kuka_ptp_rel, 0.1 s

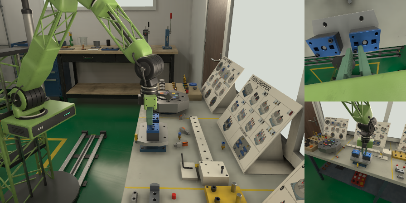R joints 5 34 104 0 43 -32, 819 -72 109, -1 0 -100, 45 -89 0, 16. Torso joints 580. Camera 1154 -875 535, -35 87 -35, 93 37 0

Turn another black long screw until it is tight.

PTP_REL {A1 -0.01, A2 -0.03, A3 0.02, A4 -0.10, A5 0.05, A6 -9.00}
